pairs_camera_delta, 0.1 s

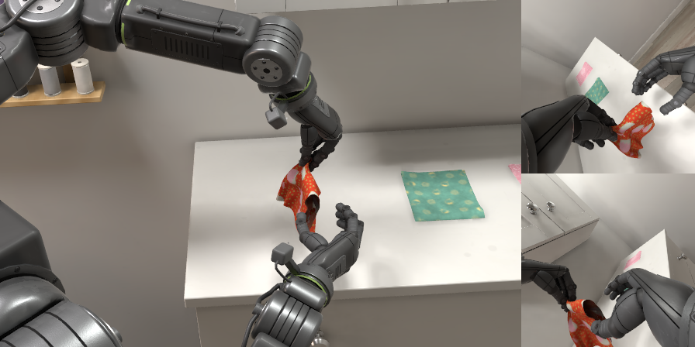R 87 59 1004, -22 -57 79, 97 -16 15, 44, tips 12 11 105, 17 67 105, 3 68 105, -10 68 102, -24 70 92. L 69 -19 1044, -24 68 70, -97 -10 -24, 0, tips 12 -36 105, 21 -44 106, 3 -45 107, -10 -38 103, -23 -39 92. Camera 1606, -4 -81 -59

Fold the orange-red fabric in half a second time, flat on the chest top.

R: position x=+20 y=+23 z=-17 grip=+1 thumb thumb_x=+0 thumb_y=-1 thumb_z=+0 index index_x=+0 index_y=+0 index_z=+0 middle middle_x=+0 middle_y=+0 middle_z=+0 ring ring_x=+0 ring_y=+1 ring_z=+0 little little_x=+0 little_y=+0 little_z=+0 | L: position x=+8 y=-7 z=-5 rotation rx=+5.1 ry=+6.3 rz=-3.1 grip=+1 thumb thumb_x=+3 thumb_y=-21 thumb_z=-8 index index_x=-4 index_y=+11 index_z=-4 middle middle_x=+1 middle_y=+8 middle_z=-4 ring ring_x=+0 ring_y=-1 ring_z=+0 little little_x=+0 little_y=+0 little_z=+0
